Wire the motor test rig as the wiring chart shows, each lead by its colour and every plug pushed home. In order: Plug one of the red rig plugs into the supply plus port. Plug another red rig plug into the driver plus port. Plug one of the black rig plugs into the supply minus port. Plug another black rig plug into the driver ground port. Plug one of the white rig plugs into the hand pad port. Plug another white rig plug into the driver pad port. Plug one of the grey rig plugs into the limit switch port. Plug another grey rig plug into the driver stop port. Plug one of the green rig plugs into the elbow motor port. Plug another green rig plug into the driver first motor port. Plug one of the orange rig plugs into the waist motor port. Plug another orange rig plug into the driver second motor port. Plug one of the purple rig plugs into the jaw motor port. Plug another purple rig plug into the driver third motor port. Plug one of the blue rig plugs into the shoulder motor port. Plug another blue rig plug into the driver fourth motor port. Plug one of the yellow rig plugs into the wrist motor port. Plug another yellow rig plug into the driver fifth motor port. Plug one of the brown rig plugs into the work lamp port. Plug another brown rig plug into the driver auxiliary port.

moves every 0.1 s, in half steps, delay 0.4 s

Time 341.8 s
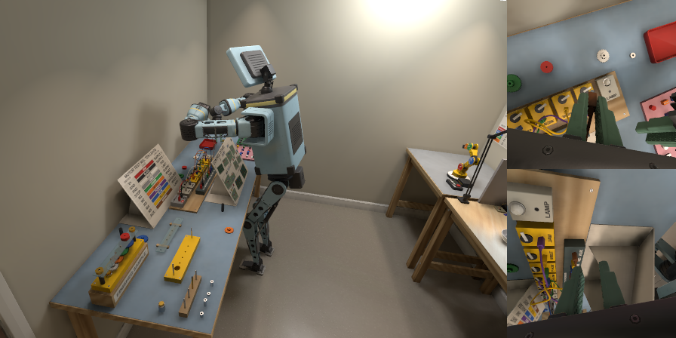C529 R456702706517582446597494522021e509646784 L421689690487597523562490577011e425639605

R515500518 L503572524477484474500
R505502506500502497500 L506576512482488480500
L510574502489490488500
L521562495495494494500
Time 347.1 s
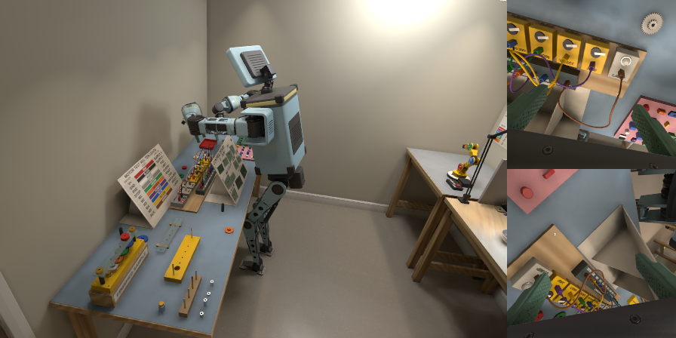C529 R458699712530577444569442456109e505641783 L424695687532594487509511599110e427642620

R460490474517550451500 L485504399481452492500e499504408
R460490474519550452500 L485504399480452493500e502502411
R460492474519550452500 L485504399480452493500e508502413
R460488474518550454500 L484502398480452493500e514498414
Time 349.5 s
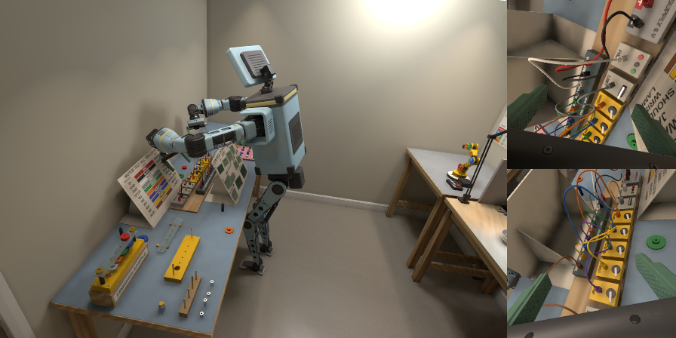C529 R420690689533557425406517472109e477644743 L410698599560580508420559506110e440640551

hold
hold
hold
hold
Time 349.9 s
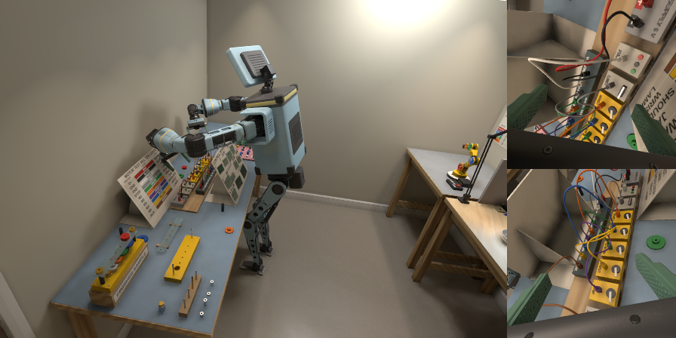C529 R420690689533557425406517471109e477644743 L410697599560580508420559506110e440640551

done
